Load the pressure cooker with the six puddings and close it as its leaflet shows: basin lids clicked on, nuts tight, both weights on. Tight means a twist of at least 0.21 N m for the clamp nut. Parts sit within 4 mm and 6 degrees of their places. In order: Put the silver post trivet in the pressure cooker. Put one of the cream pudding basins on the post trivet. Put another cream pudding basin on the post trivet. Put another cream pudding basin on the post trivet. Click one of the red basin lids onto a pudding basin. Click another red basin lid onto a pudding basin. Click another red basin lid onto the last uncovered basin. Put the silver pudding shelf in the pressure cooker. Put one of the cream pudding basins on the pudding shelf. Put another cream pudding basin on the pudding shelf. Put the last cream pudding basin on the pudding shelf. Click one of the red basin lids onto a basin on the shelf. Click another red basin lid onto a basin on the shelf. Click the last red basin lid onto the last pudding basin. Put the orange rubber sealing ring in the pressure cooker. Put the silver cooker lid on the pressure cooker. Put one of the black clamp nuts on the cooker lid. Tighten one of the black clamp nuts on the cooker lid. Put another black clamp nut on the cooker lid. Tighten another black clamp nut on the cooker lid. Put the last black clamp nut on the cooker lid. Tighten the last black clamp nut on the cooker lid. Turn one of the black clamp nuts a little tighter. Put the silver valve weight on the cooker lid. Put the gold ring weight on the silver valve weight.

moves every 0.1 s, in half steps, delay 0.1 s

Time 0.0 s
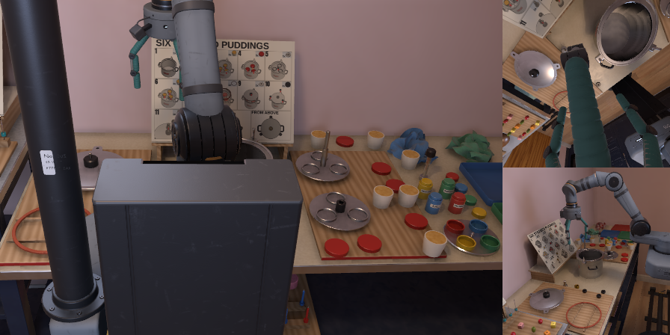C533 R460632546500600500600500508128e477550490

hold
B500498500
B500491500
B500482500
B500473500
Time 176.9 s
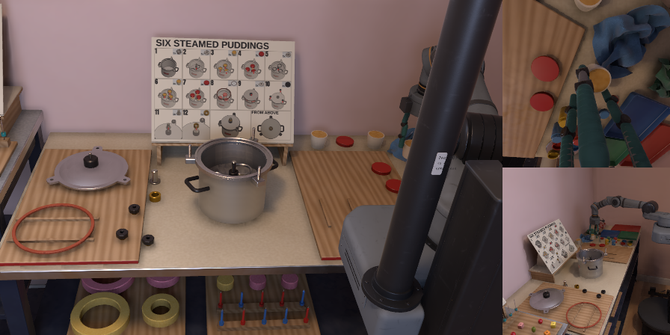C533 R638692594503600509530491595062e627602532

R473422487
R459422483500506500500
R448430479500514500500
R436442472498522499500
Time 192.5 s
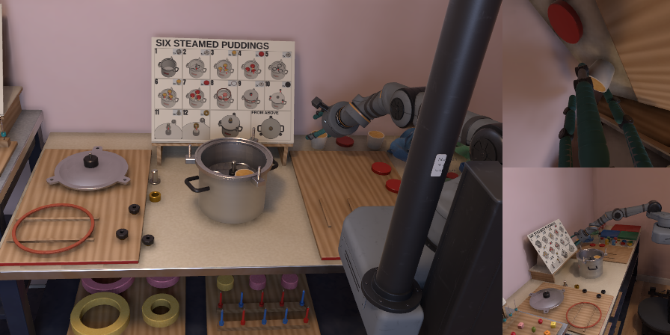C533 R571699628478562576518579441066e603625523

hold
hold
R501492498
R501482498
R501476498
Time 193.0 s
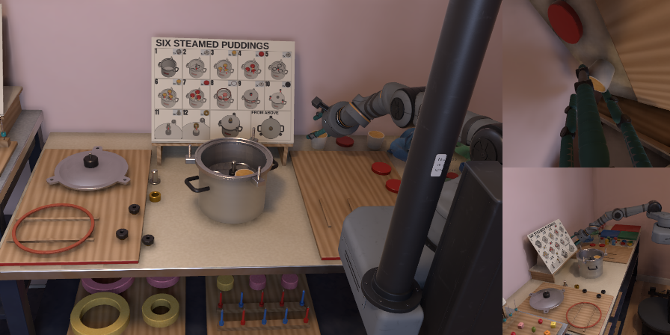C533 R571698628478562575518579441063e604625523

R499478497
R499486497
hold
hold
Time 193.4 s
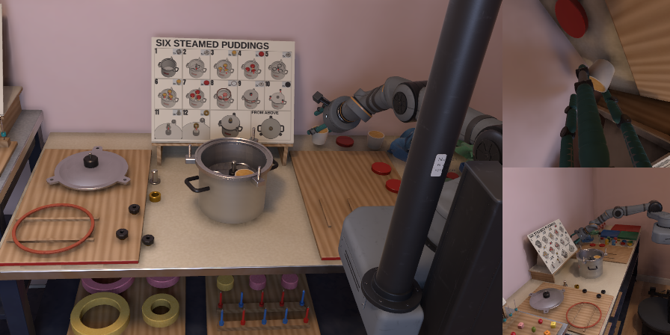C533 R571694628478562575518579441063e604621522

hold
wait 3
R503482495
R503466488
R507456477
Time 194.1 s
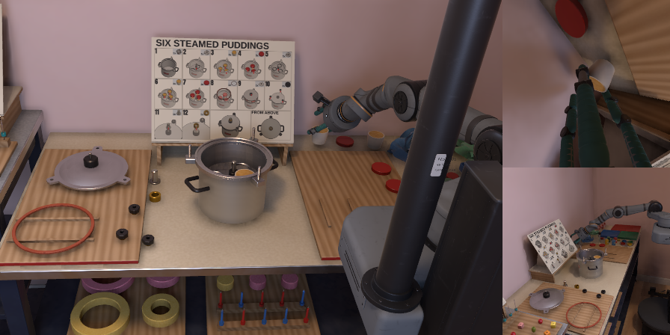C533 R571693627478562575518579441063e604620522

R506454465
R505450453
R505448443
R507446435
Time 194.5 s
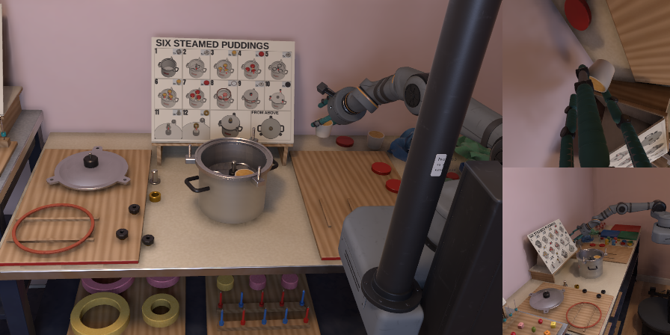C533 R572682620478561576518579441063e608612514

R509446431
R508446433e514432443
R509444435
R504444436
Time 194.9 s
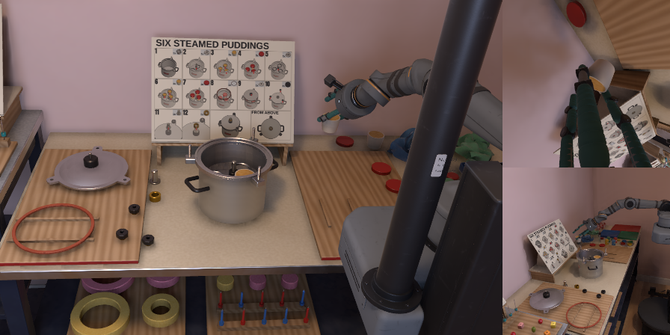C533 R574670606478561576518579442063e611601500

R499444433
R486450431498502499500
R476456431498506499500
R461466433500514500500e465478434
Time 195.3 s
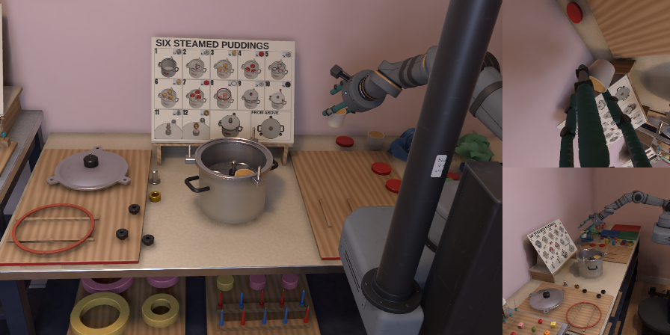C533 R574658591478561576517579441063e612589485

R449472436499520502500
R436480443497522501500e445490462
R434488448498522499500e442486481
R432490452500522500500e441488489
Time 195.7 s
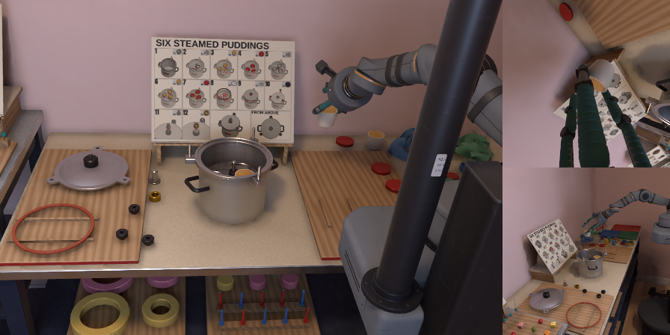C533 R563651577488561578509579439063e602586473

R432488452500522500500
R431490449500522500500
R429492450501522498500
R427494458501522498500
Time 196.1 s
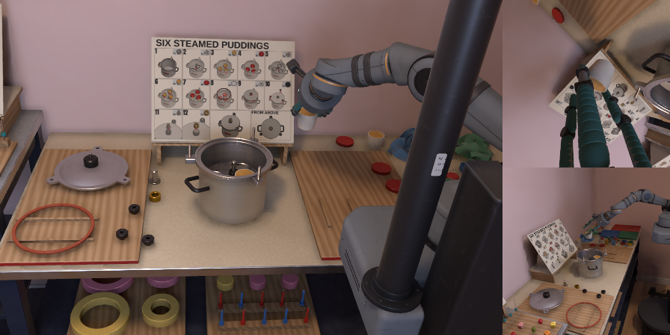C533 R548649566501562579499579438063e589585471

R423496465500520500500
R420498473500518500500
R418498476500516500500
R416502482502516501500
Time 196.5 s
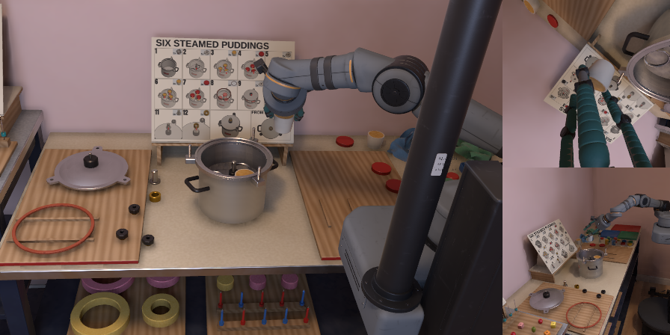C533 R531648559513562578490579439063e573592475

R417504487503514499500
R424512488501512498500
R436522489502510501500
R461532494502504501500
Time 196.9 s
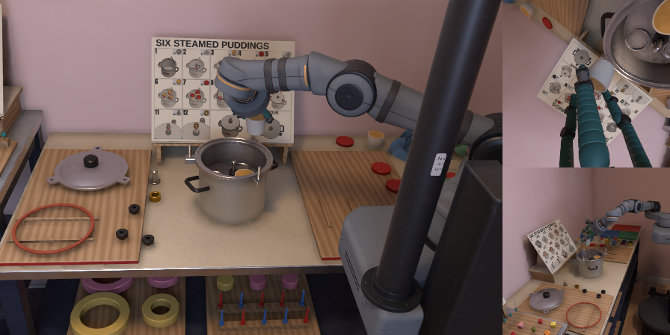C533 R514649556522562575483579440063e553598481

R487538498
R500534500
R499526497
R497514496
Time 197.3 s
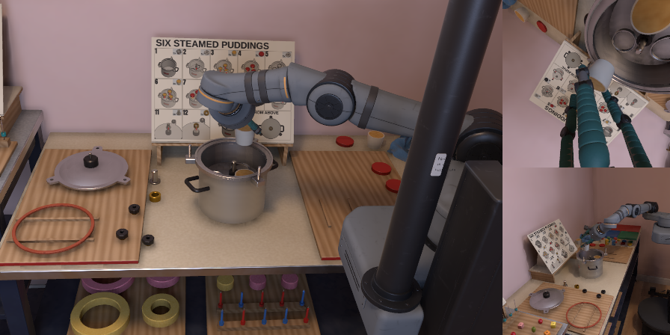C533 R509657555524561575482579441063e547604482

R498504499500500500500
hold
hold
hold
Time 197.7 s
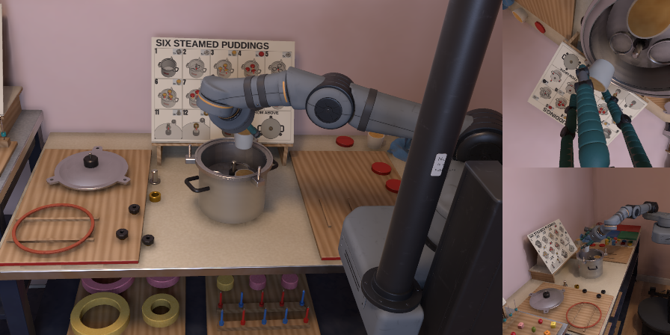C533 R509659555524561575482579442063e547605482

R499514497
R497530496
R496542498
R496546498
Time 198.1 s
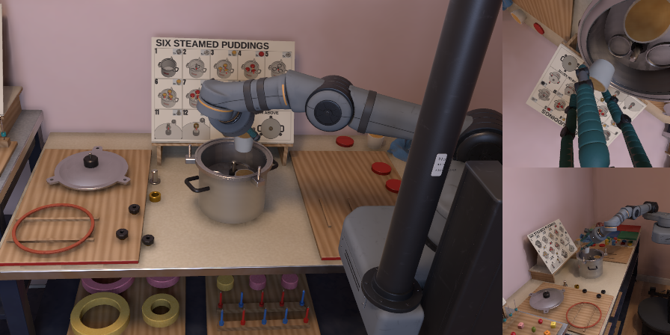C533 R509662555524561575482579441063e546607482

R499544497
R501540498
R502532501
R500522500
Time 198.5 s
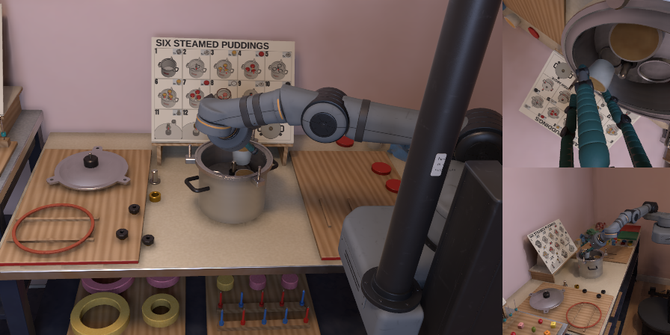C533 R508672554524561575482579442063e545613482

R500510500
hold
hold
hold
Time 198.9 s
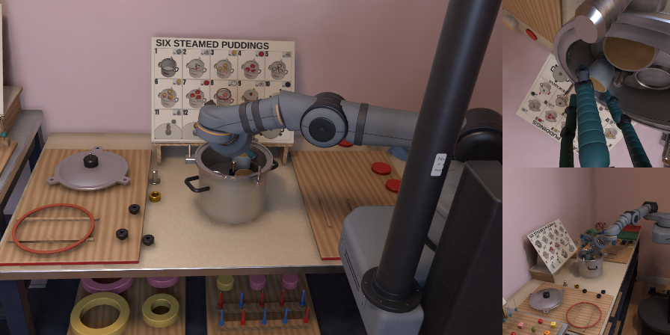C533 R508675554524561575482579442063e545615482

R500502500
hold
R500504500
hold
R501504498
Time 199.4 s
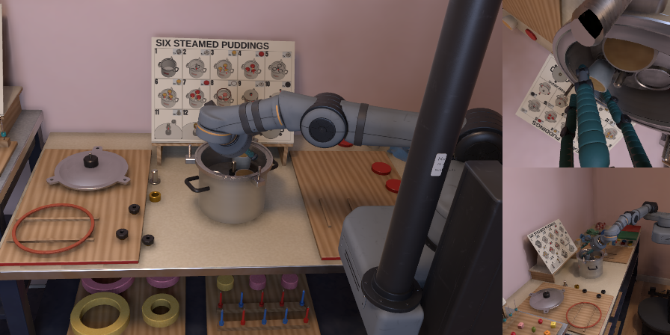C533 R508675555524561575482579441063e545616482

R499504497
R498504499
R499504502
R500504500
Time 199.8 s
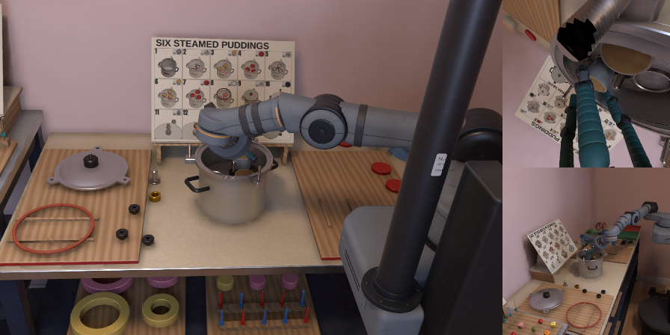C533 R508676554524561575482579441063e545616482

R501504498
hold
R500504500
hold
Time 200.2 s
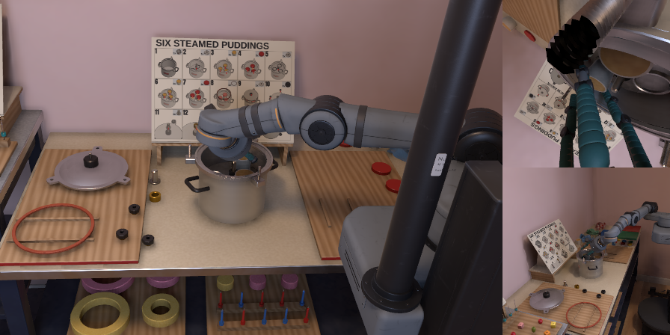C533 R508677554524561575482579441063e545617482

R498504499
R498504499
R500506500
R500506500
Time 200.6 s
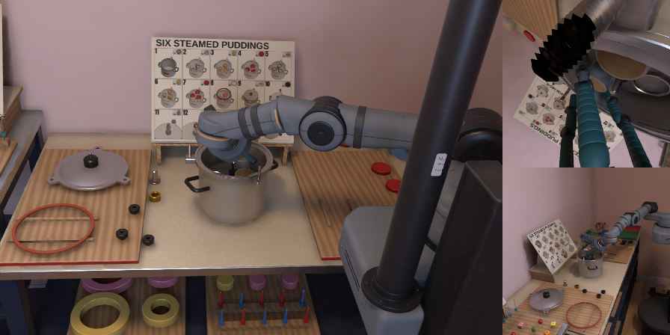C533 R508678554524561575482579441063e545618482

R500500500
hold
hold
hold
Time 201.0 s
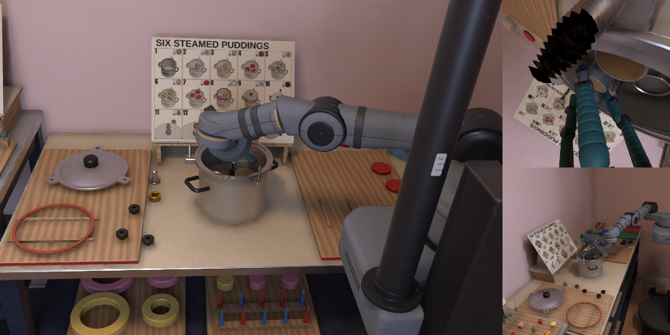C533 R508678555524561575482579441063e545618482

hold
hold
R500500500500500500507
R501500498
hold
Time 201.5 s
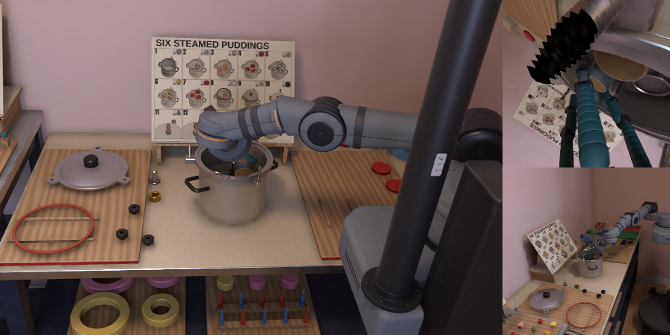C533 R508678555524561575482579442063e545618482

hold
hold
hold
R500488500e504500500
R500474500e507500499
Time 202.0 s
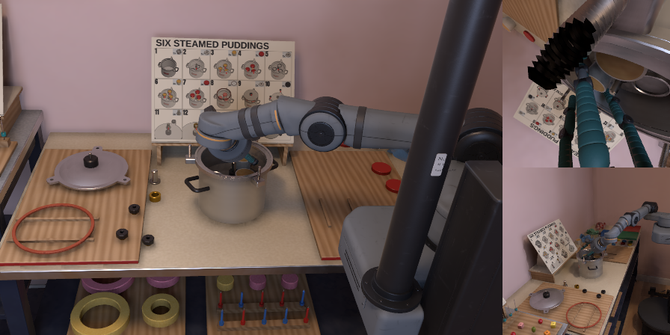C533 R508678554524561575482579442070e545618482

R500462500e507498499
R502456501
R500454500e505482498
R500456500
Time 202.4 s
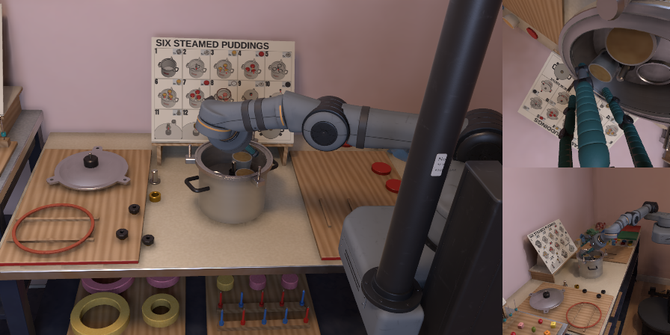C533 R508671554523561575482579441070e546616482

R502474501
hold
hold
hold
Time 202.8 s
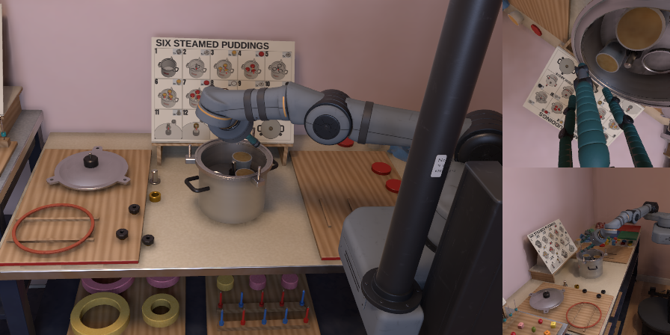C533 R508665554524561575482579441070e547613482

R499482502
R501464503500500500510
R512450503
R527444509
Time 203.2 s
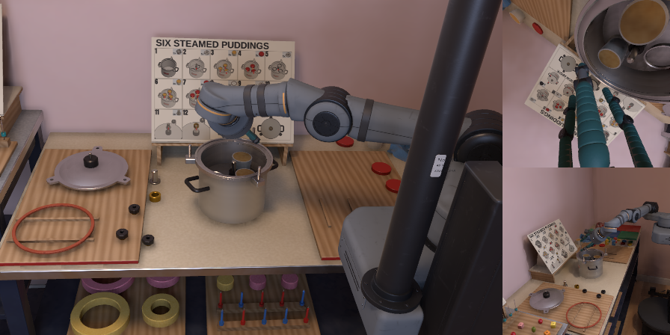C533 R508661555524561575482579441071e547611482

R555462520
R584486529
R595500532
R592502531
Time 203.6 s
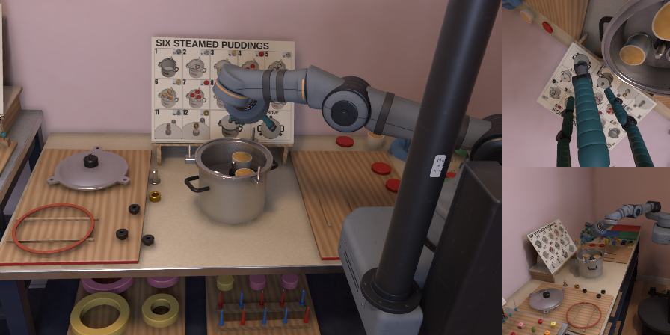C533 R520653558524561575482579441080e557606482

R588504529
R585506530
R591510532
R595512532500498500500
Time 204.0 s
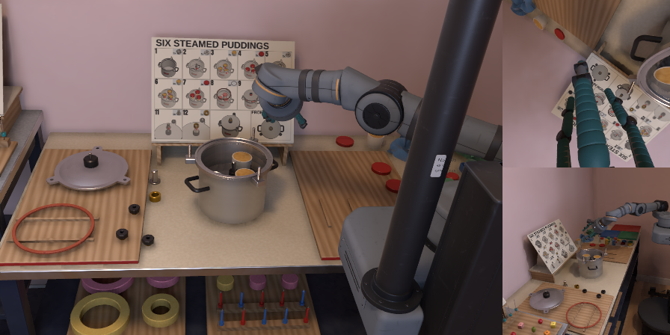C533 R540654565523561576482579442080e573606479

R594512536500496500500
R589514536500496500500
R585518541498494499500e555490496
R583520544500494500500e552482503
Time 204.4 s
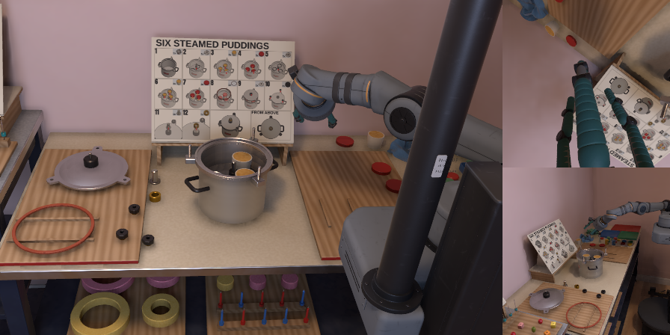C533 R560657572522561576483579441080e587606476

R582522546499494502500
R581526543499494502500
R583524544500494500500
R585520545500494500500e552492521
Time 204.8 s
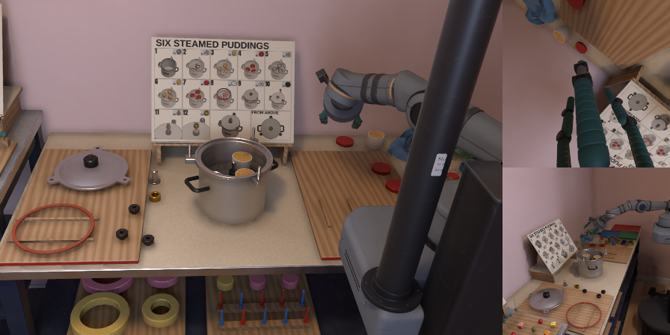C533 R578662582518561577486579440080e598605478

R585520545500492500500e553478528
R581522543500492500500e552478531
R579522544500494500500
R578528546499494502500
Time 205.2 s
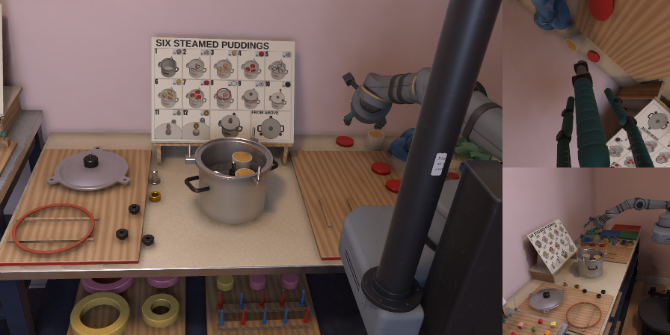C533 R597666592514561578490579440080e609602483

R572530554501494503500
R564536562502494501500
R548542567e529548556
R533548569
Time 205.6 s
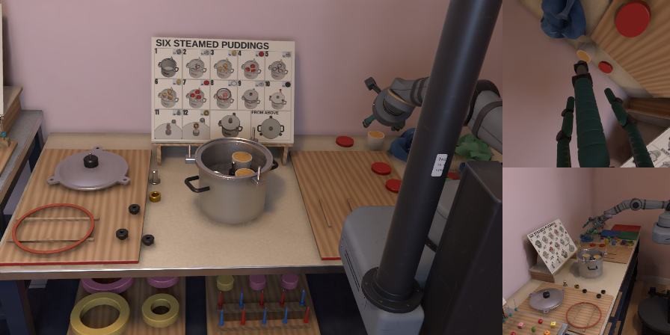C533 R613674603511562578492579439080e620607492

R518546564
R508540557
R503532548
R504526542
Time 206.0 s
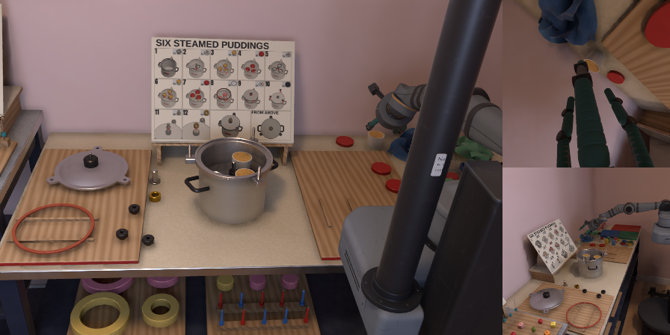C533 R619684617510562578492579439080e623617506

R502522532
R498516523
R497508512
R498500504
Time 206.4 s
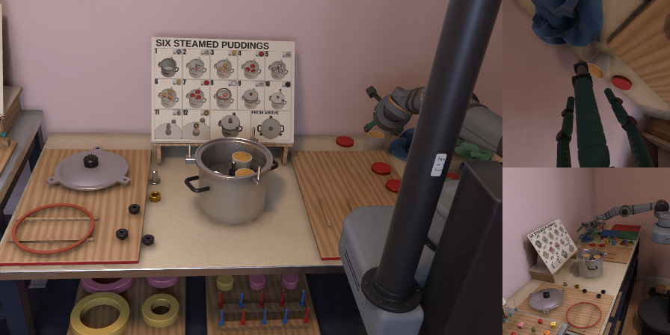C533 R620689625510562578492579439080e622622513

hold
hold
R500510509
R502520519
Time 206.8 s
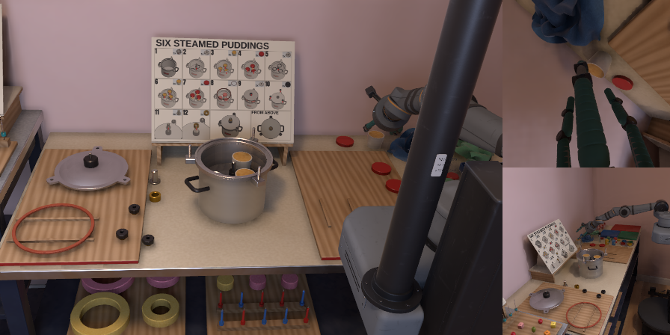C533 R620689625510561578492579439080e622622513

R502524523
R501524521500500500494
R500524518
R502522519
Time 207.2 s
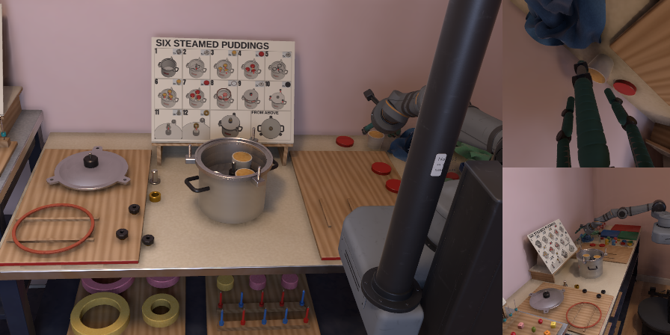C533 R620694629510562578492579439079e621626517

R502522514
R500518509
R498510504
hold
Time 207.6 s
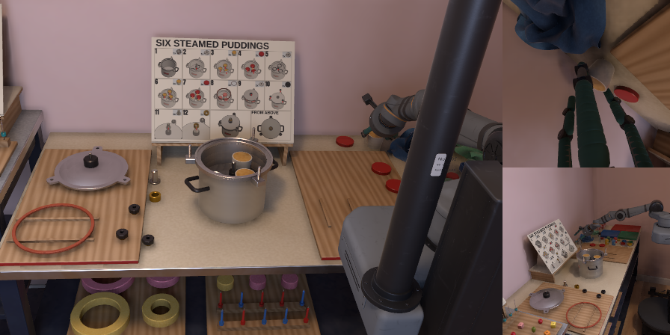C533 R620699633510562578492579439074e620631521

hold
hold
R500500500500500500485
hold
hold
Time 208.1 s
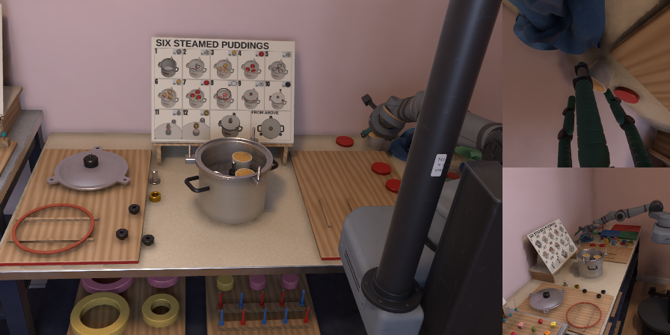C533 R620699633510561578492579439073e620631521

hold
hold
hold
hold
R500500500500500500506
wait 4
R497484496
